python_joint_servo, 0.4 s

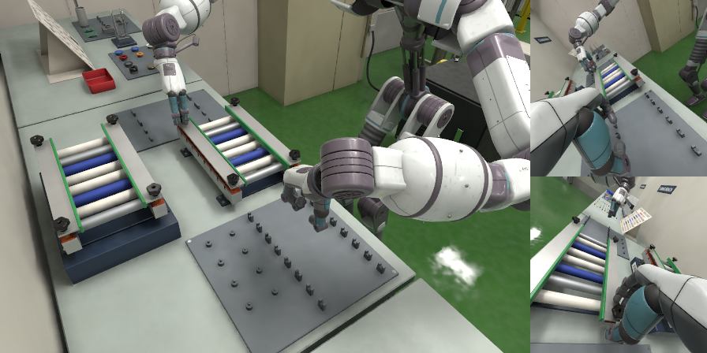R joints 103 56 -89 96 105 -53 -38, 726 -212 110, 0 0 -100, 34 94 0, 48, tips 23 18 155, 33 87 155, 9 87 155. L joints 65 55 -32 93 99 -91 -63, 666 348 128, 0 0 -100, -1 100 0, 24, tips 24 -27 133, 25 -89 135, 9 -54 92. Torso joints 483. Base. Camera 1034 776 723, -40 -64 -66, -85 53 0
right.servo_j([1.794, 0.973, -1.547, 1.683, 1.836, -0.920, -0.655])
right.gripper.move(0.048)
right.move_thumb(0.023, 0.018, 0.155)
right.move_index(0.033, 0.087, 0.155)
right.move_middle(0.009, 0.087, 0.155)
left.servo_j([1.142, 0.960, -0.563, 1.627, 1.730, -1.580, -1.099])
left.gripper.move(0.024)
left.move_thumb(0.024, -0.027, 0.133)
left.move_index(0.025, -0.089, 0.135)
left.move_middle(0.009, -0.054, 0.092)
torso.move(0.483)
base.move(0.000, 0.000, 0.000)

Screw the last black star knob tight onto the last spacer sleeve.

right.servo_j([1.793, 0.975, -1.547, 1.685, 1.836, -0.920, -0.652])
right.gripper.move(0.038)
right.move_thumb(0.021, 0.028, 0.154)
left.servo_j([1.141, 0.961, -0.563, 1.630, 1.729, -1.579, -1.097])
left.move_index(0.025, -0.090, 0.135)
left.move_middle(0.009, -0.054, 0.093)
base.move(0.000, 0.000, 0.001)
